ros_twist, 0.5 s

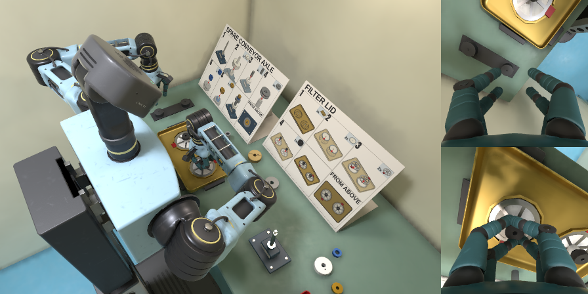R 319 141 31, 0 0 -100, -33 94 0, 0, tips 19 -8 130, 19 -1 127, -19 10 132, -19 2 126. L 308 441 139, 0 0 -100, -91 -42 0, 40, tips 18 28 131, 19 -28 131, -19 -28 131, -19 28 131. Base. Camera -19 -445 967, 36 51 -78, 82 -58 0

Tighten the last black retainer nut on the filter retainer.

right_twist: {linear: {x: 0.000, y: 0.000, z: -0.001}, angular: {x: 0.00, y: 0.00, z: 0.00}}
right_gripper: {position: 0.040}
right_thumb: {thumb_x: 0.000, thumb_y: -0.055, thumb_z: 0.009}
right_index: {index_x: 0.000, index_y: 0.083, index_z: 0.018}
right_middle: {middle_x: 0.000, middle_y: 0.060, middle_z: 0.014}
right_ring: {ring_x: 0.000, ring_y: -0.088, ring_z: 0.018}
left_twist: {linear: {x: 0.000, y: 0.000, z: 0.000}, angular: {x: 0.00, y: 0.00, z: 0.00}}
left_gripper: {position: 0.040}
left_thumb: {thumb_x: 0.000, thumb_y: 0.000, thumb_z: 0.000}
left_index: {index_x: 0.000, index_y: 0.000, index_z: 0.000}
left_middle: {middle_x: 0.000, middle_y: 0.000, middle_z: 0.000}
left_ring: {ring_x: 0.000, ring_y: 0.000, ring_z: 0.000}
cmd_vel: {linear: {x: 0.000, y: 0.000}, angular: {z: 0.000}}
